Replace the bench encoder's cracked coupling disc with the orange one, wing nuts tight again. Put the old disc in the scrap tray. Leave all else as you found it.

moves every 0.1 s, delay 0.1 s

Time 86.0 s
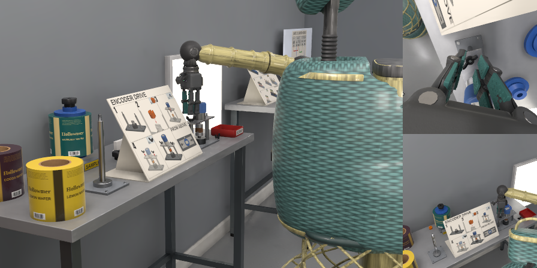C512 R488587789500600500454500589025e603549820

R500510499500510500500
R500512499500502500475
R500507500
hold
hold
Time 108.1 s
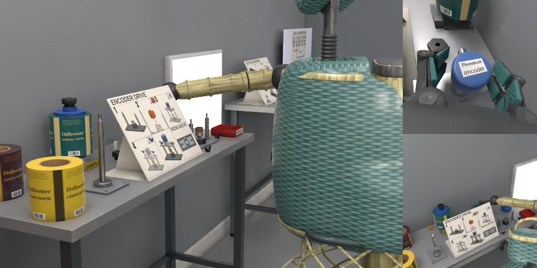C512 R427604779432556453443500582080e585557820

hold
hold
hold
R505495502
R511490506
R518484512
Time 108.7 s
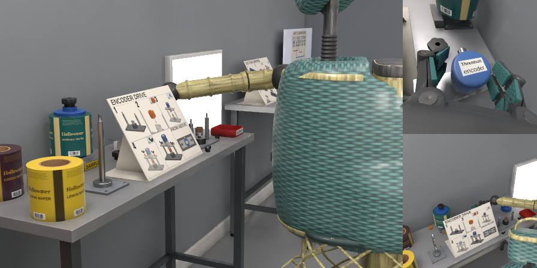C512 R429602780432556453443500582080e587558821

R522480518500501500500
R523476526500503499500
R524474531501506499470
R527476532501512498500
R531480530501517497500
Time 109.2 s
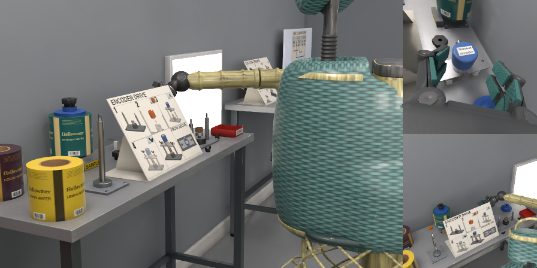C512 R442590795428558461452500588062e604559821

R538488524501522496500
R543495516501525496500
R546499510501528496500
R548501507501529496500
R551504505500530495500
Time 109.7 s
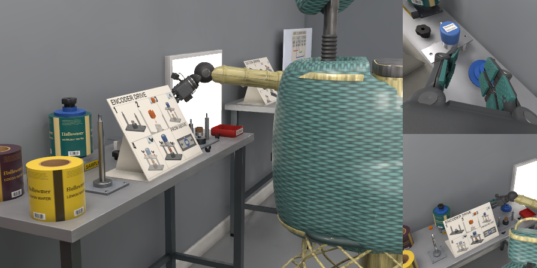C512 R462587805422562494493500600050e628571818

R555505504499533495500
R556506503499535495500e528513490
R554507501499535496500
R546512497500533498500
R535517491502529501500
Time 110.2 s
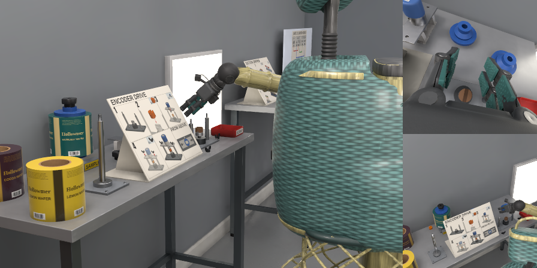C512 R494591807439567542557501582050e642579813

R521520489504523502500
R506521491504517503500
R496521497503510502500
R492519504502504501500
R492514508
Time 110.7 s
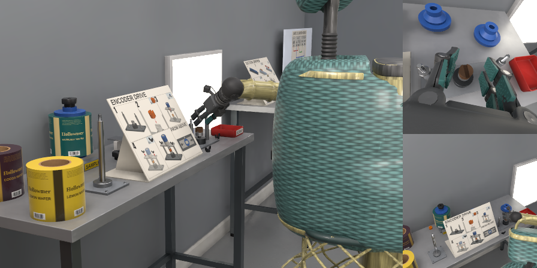C512 R497601805449561561577501564050e638576815

R493510508
R495506504500500499500
R498502501
hold
hold
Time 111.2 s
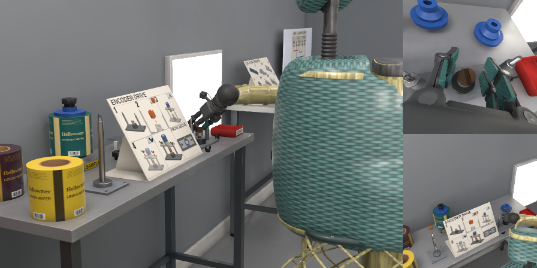C512 R495604808450561561577500564050e637575816

hold
R500500499500500500460
R500500499500500500460
R500499499500500500460
R500499500500500500490
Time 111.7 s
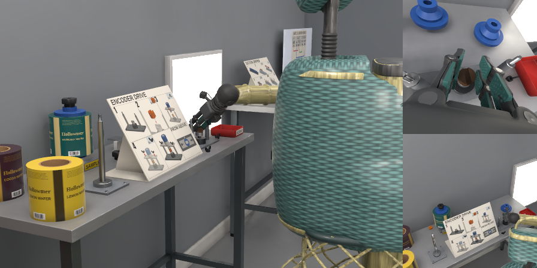C512 R495604808449561561577500564031e637575816

R500499500500500500490
R500500499500500500490
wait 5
R500496500
R500493500
R504487501
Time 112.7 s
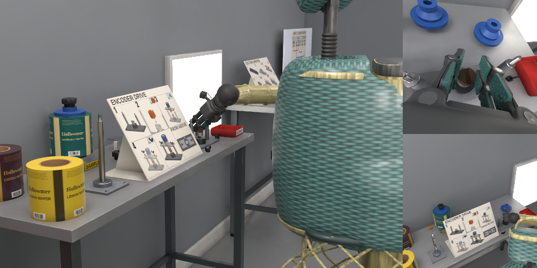C512 R495603808449561561577500564030e637576816

R509481503501498500500
R518474507500496500500
R527470512500494500500
R536469517500492501500
R540473522500491501500
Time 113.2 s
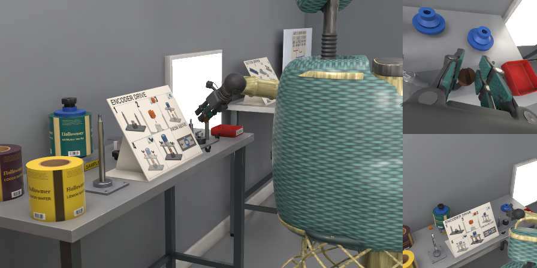C512 R507589814444561556571500570030e652586809

R535484529501491500500
R527496536501492500500
R518510543500493500500
R513521549500494501500e521510483
R511527552501494501500
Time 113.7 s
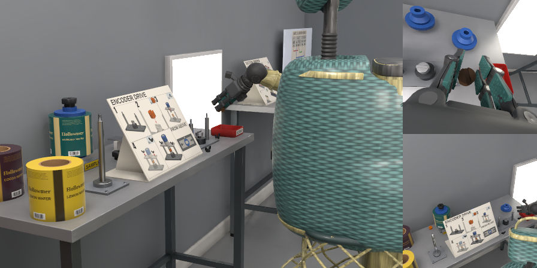C512 R519589832437562547560500580030e669597797

R510529551501494500500
R508528548500495500500
R507525544500495500500
R506520534501496500500
R504513524501498501500
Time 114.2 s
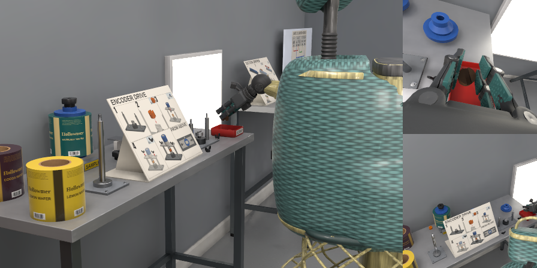C512 R524603859432561540551500586030e672599794

R501505511
hold
hold
hold
hold
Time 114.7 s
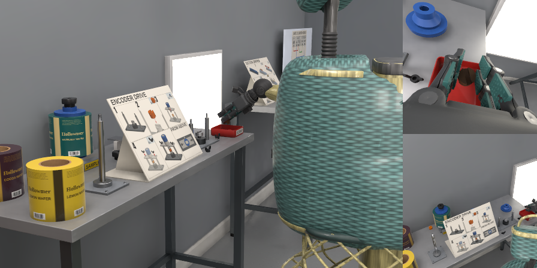C512 R525606864431561540550501586030e672599794

hold
R498498494
R497498493
R497498494
hold
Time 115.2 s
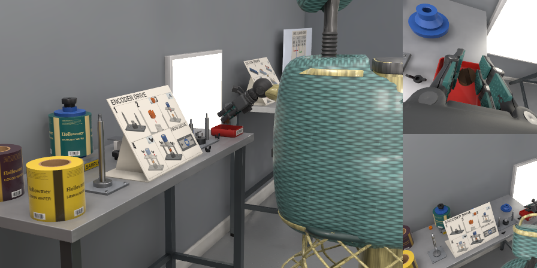C512 R524605862431561540550500586030e672599794

hold
hold
hold
R500506500
R500510499
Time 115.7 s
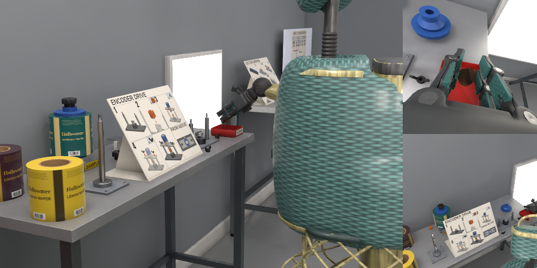C512 R524605862431561540550500586030e672599794

R500516498
R500520499
R500521500500499500500
R500519500
R500514500
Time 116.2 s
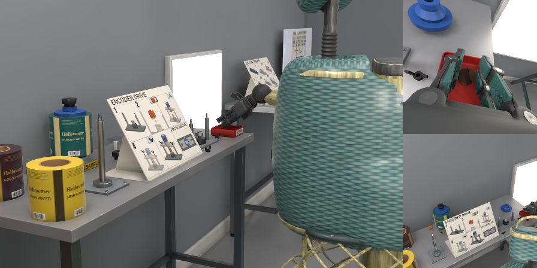C512 R524614861431561539550500587030e673600793

R500509500
hold
hold
hold
hold
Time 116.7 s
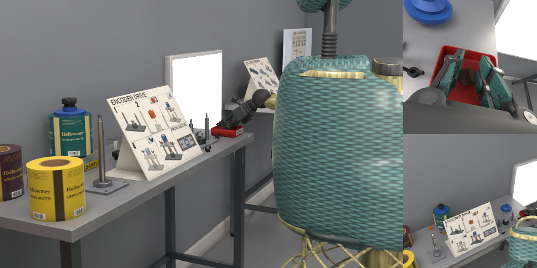C512 R524617861431561539550500587030e673601793

hold
hold
R500499499
R501500500
R501500500
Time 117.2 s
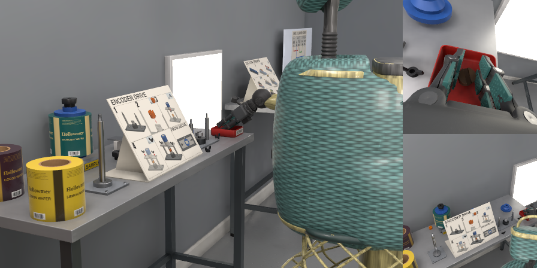C512 R524618862431561539550500587030e674601792

hold
hold
R499500499500500500512
hold
hold
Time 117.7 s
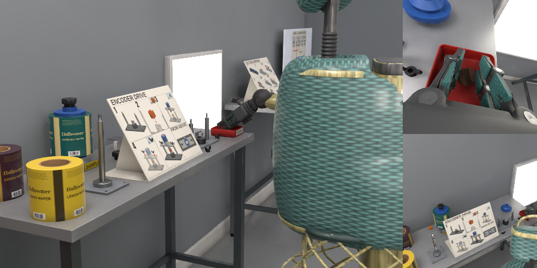C512 R524618862431561539550500587034e674601792

hold
hold
R500500499
hold
hold
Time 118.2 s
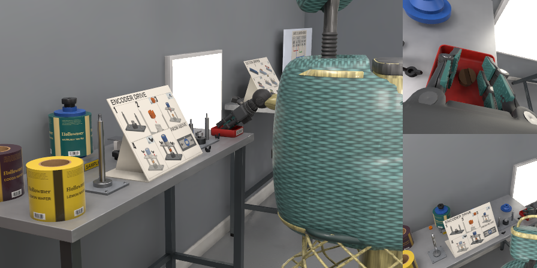C512 R524617862431561539550500587042e674601792

hold
hold
hold
R500502500
R500502501
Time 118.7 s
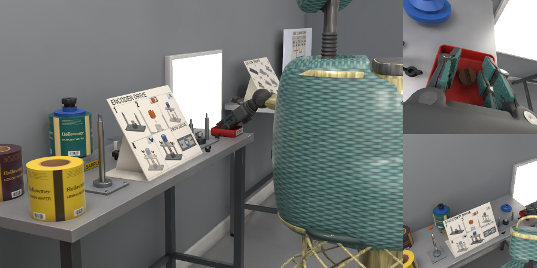C512 R524618862431561539550500587042e674601792

R500501500
hold
hold
R500492499
R500483498
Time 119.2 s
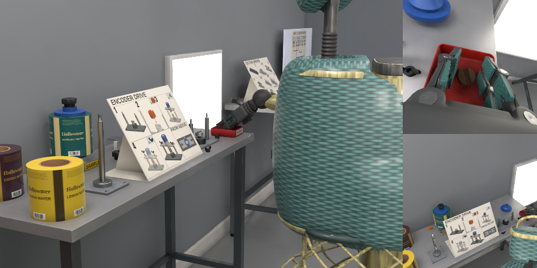C512 R524616862431561539550500587043e673601793

R498472496
R497463493501498500500
R495454488501496500500
R493449482500494500507
R490447477500493501500
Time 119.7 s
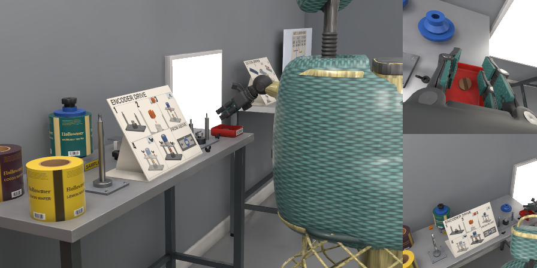C512 R522593857428560535544500590046e671597796

R488448473501492501500
R484454467501492501500
R480462462501492500500
R475470457500493500500
R472477452500493501500
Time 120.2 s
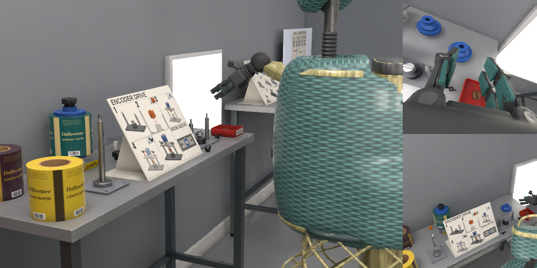C512 R514573840424559526532500595050e663592802

R471481449500493501500
R471483449500493500500
R471484450500493500500
R471484450499493501500
R472484450499492501500
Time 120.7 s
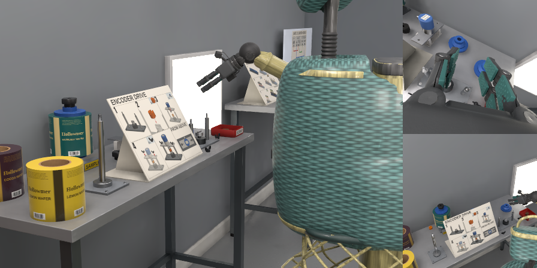C512 R497562809420558516519500598050e651584810

R472484452500492500500
R472485453500493500500
R472484453499493501500
R472484452499493501500
R472482449500493501500
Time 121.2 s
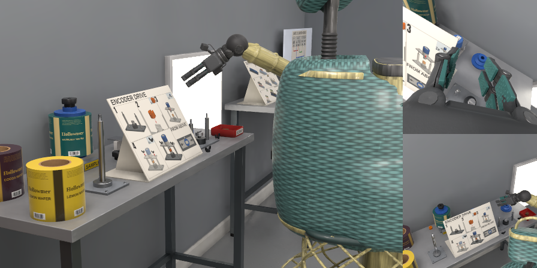C512 R484554785419558506507500600050e633572817

R471482447500493501500
R471482447500493500500
R471482447500493500500
R472482449500493501500
R472483451500493501500e456471502
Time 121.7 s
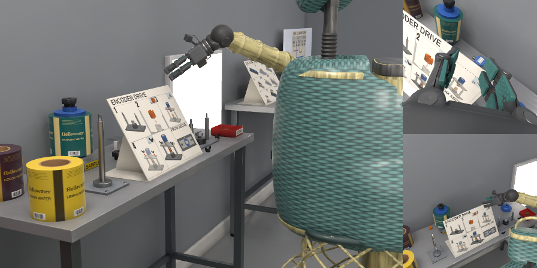C512 R469544756418558496495500600050e610553820

R472484451500493501500
R470487449499493501500
R470489448499494501500
R470495448500496501500
R469500449500497501500e447474488
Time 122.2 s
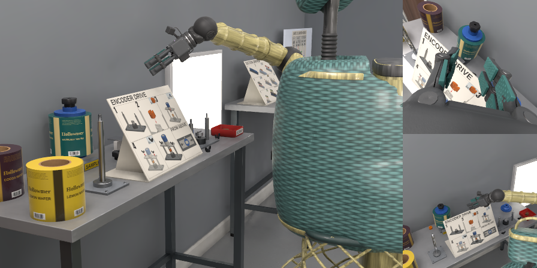C512 R453538728419557487484500599049e584536817

R468504449500497500500
R468505449500497500500
R468505449500497501500
R468504449500497501500
R468504449500497501500e447485475
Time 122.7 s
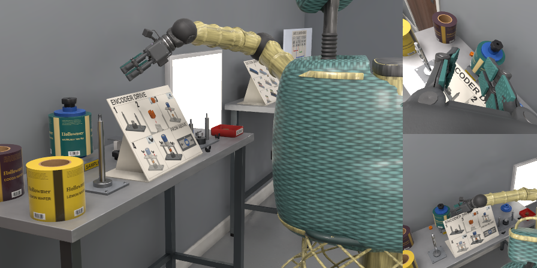C512 R434541697420557482478500598050e554522806

R468505450500498501500
R470505454499498501500
R473503458499498501500
R480502468500498501500
R486502478
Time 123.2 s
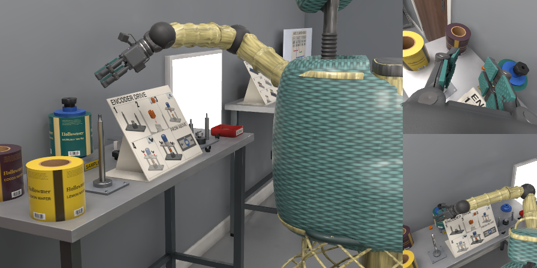C512 R421543675420556479475500597050e531516790

R493501489
hold
hold
hold
hold
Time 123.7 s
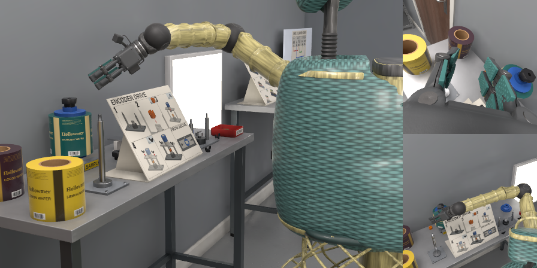C512 R420543673420556479475500597049e528515788

hold
R500499500
hold
R500499500
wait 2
R493501502500504498500
R485504505500509496500e487496488
R475507507501515495500e479493480
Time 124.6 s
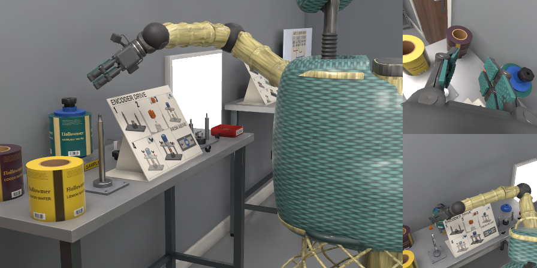C512 R417544675420558484481501598049e526514786

R468509510501520493500e473489472
R463509512500523492500e469487466
R460509513500525491500e467489462
R459510514499526491500
R459511513498526492500
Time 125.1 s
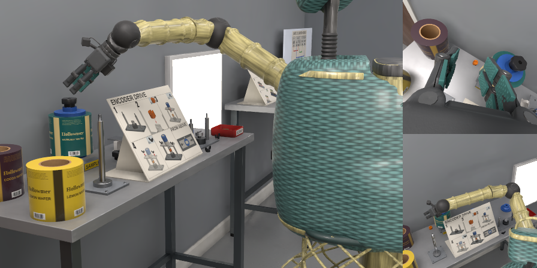C512 R396549681430570516523501597049e510510768

R459511513498526492500
R460510513497526492500
R462510513496525493500
R466509511496522495500
R474506509497517496500
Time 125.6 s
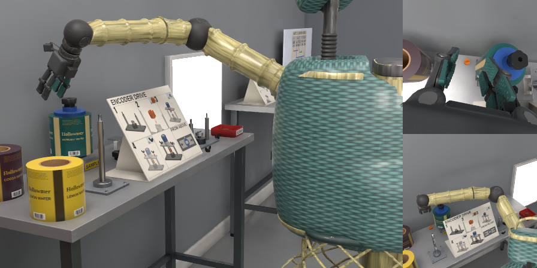C512 R376555688454580538564500577050e494511745

R482504506498512498500
R491502503499507499500
hold
hold
R500499500
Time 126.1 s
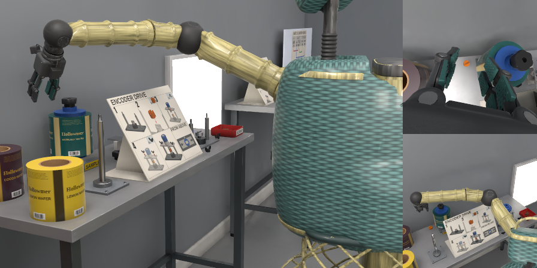C512 R371556690461582541572500569050e490513738

hold
hold
Re499501502
R500500500e498499503
R500501500e499496503
Re499495502
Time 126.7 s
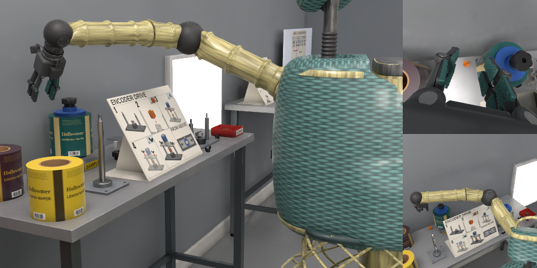C512 R370556690461582541572500569049e489513739

Re499494502
Re499492502
Re498491503
Re498491503
Re498490503
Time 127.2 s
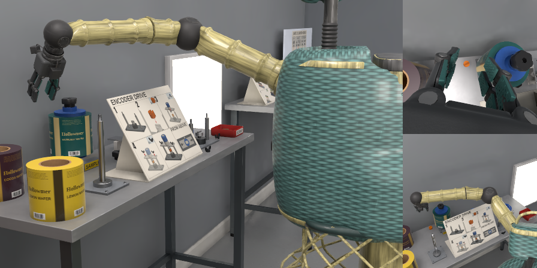C512 R370556690461582541572500569050e488508740

Re498489503
R500500499e498488503
Re498489503
Re498489503
Re498488503
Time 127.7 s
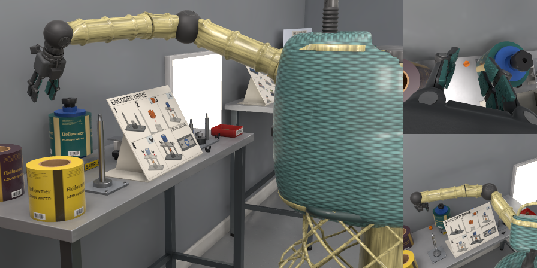C512 R370556690461582541572500569050e487502741

Re498488502
Re498489502
Re498489502
Re498489502
Re498489502
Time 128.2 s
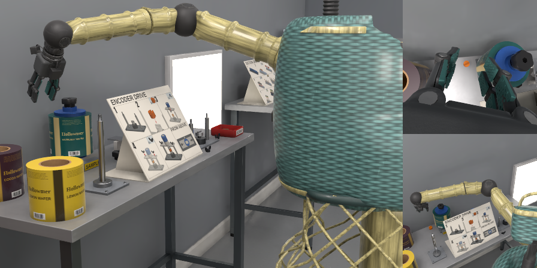C512 R370556690461582541572500569050e485496742

Re498489502
Re498489501
Re498490501
R500499500e498490501
Re498490501
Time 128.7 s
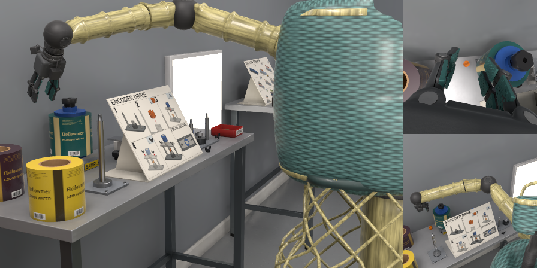C512 R370556690461582541572500569050e484490742

Re498491501
Re498493501
R500499499
Re500496500
hold
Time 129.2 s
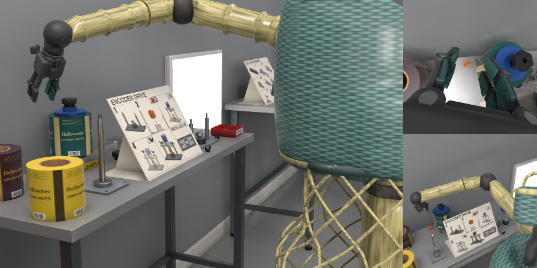C512 R370556689461582541572500569050e483487743

hold
hold
hold
Re500493498
Re501480492
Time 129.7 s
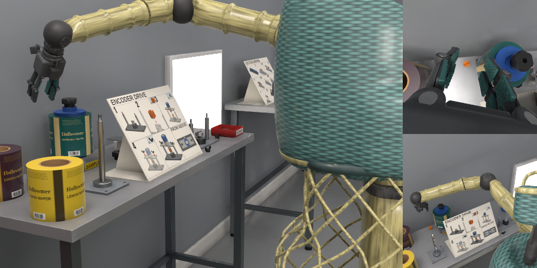C512 R370556690461582541572500569050e483485742

R501499499e503467485
Re504464481
Re504464478
Re504467477
R500499499e504469474
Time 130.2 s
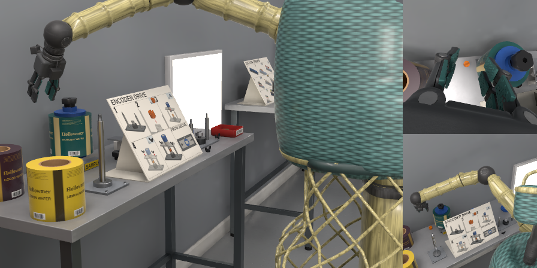C512 R370556689460582541572500569050e485467732

Re504470472
Re504472471
Re504474469
Re505476467
Re505479466
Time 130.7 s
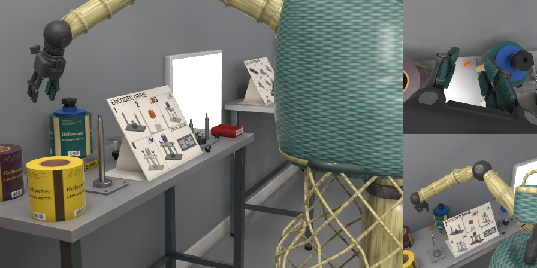C512 R370556690460582541572500569050e488453715

Re504481465
Re504483464
R501500500e504486465
Re503491475
R500499500
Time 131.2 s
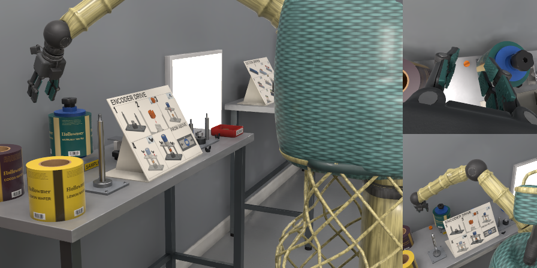C512 R371556689460582541572500569050e490445698

hold
hold
hold
R499505499501502501497
R498512500502504502500
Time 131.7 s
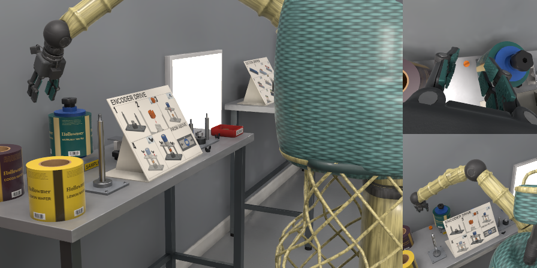C512 R370556690461582542573500568048e490445697

R497520502503507503500
R496526503504509503500
R495531503505510503500
R494533503506511504500e483532479
R495534503506511504500e482536493
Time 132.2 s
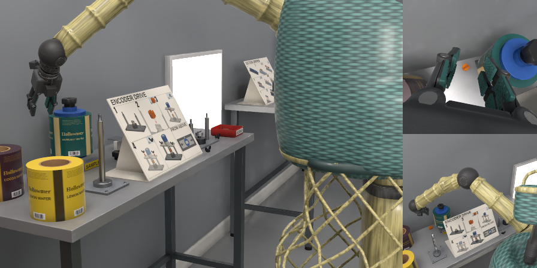C512 R368571691464576554583500555047e483457686

R496533504505509503500e483537504
R496531506504507502500e486534502
R496530507503505502500e489530497
R496527506
R497526506
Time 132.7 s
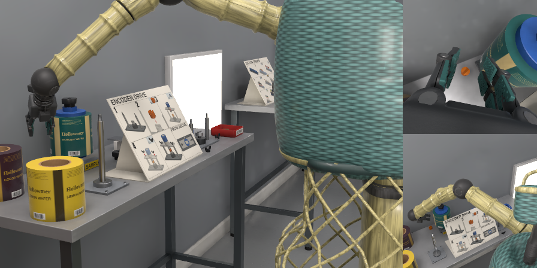C512 R365589694468571563589500545047e476475687

R497525508501500500500
R497525508
R497524507
R497521506
R498515504
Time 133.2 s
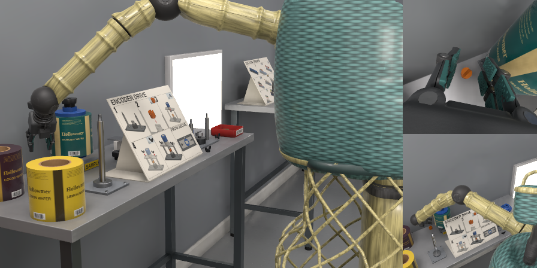C512 R363602698468570564589500545047e473486688

R499510503
R500505501
hold
hold
hold
R500504502500500500497
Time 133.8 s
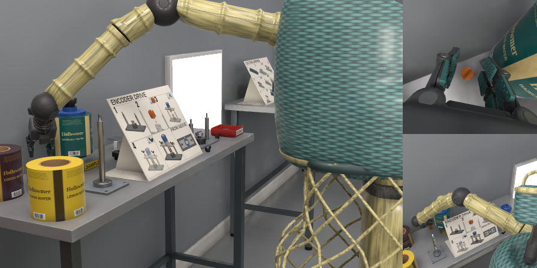C512 R363604699468570563589500545047e472488688

R500508503
R500513504
R500516505
R499518507
R499519507
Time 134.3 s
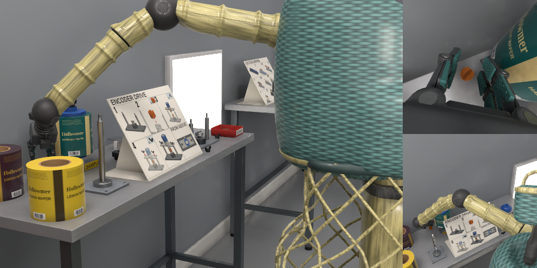C512 R362611701468570564589500545044e471494689

R499518506
R499514505
R499511503
R500507502
R500503501
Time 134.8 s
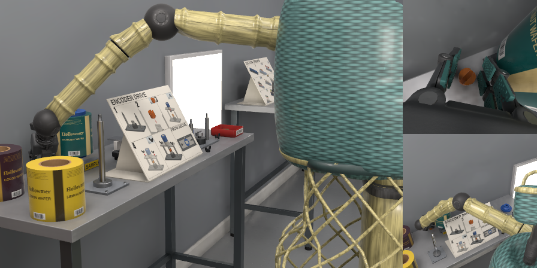C512 R362618704468570563589500545043e470500690

hold
hold
hold
R500500500500500500460
R500500500500500500460
R500499500500500500460
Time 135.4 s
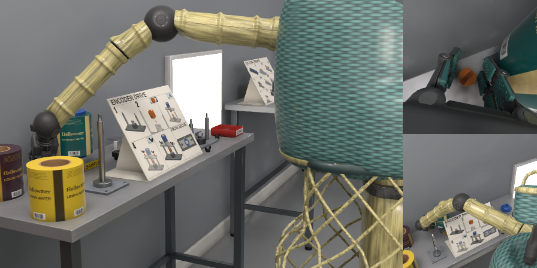C512 R362619704468570564589500545034e470501690

hold
hold
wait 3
R500496499
R501492497
R501486495e502487496
